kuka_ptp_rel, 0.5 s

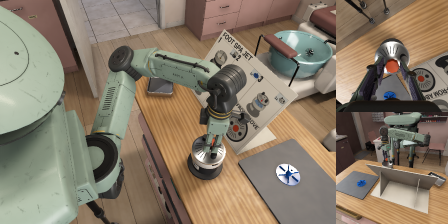R joints -64 106 60 122 -120 -105 143, 571 -6 154, 0 0 -100, 49 87 0, 41. Torso joints 617. Base. Camera 294 -310 752, 25 60 -76, 92 -39 0

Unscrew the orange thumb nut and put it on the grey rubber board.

PTP_REL {A1 -4.84, A2 8.92, A3 4.08, A4 -0.04, A5 -4.50, A6 8.65, A7 -33.79}
GRIP(22.9)
